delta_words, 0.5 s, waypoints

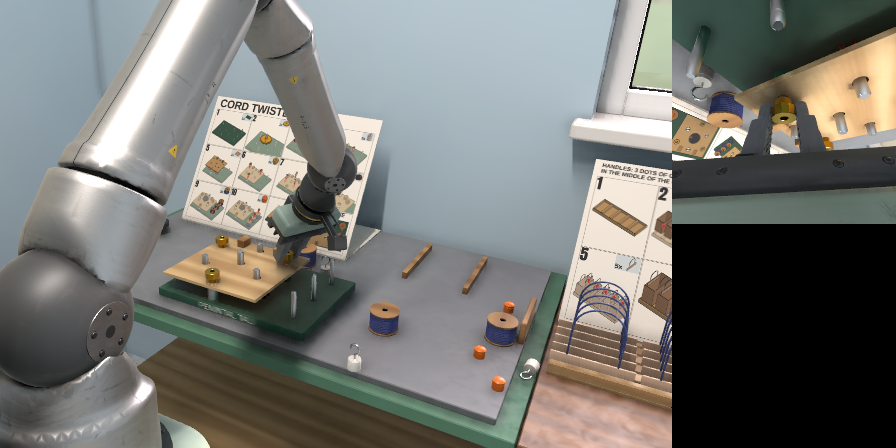R -66 454 972, -33 85 41, -78 0 -62, 23. Base. Camera 539, 2 38 93, 100 -5 0

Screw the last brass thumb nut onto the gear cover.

R down 1 tipaway 0 open 10 B500500500
